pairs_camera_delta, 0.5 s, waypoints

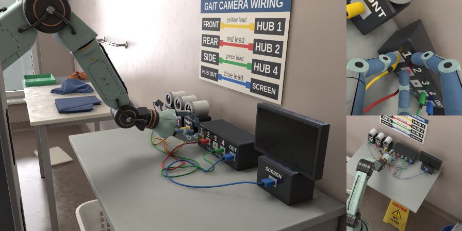R 68 49 1072, 84 23 49, 54 -24 -81, 26, tips 0 -21 147, 18 11 147, -18 10 147. Base. Camera 427, 0 -96 -29

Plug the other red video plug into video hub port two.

position x=+5 y=+21 z=+10 rotation rx=+0.0 ry=+0.0 rz=-0.1 grip=-1 index index_x=+0 index_y=+0 index_z=+0 middle middle_x=-1 middle_y=+0 middle_z=+0 | base forward=+0 left=+0 turn_left=+0.0
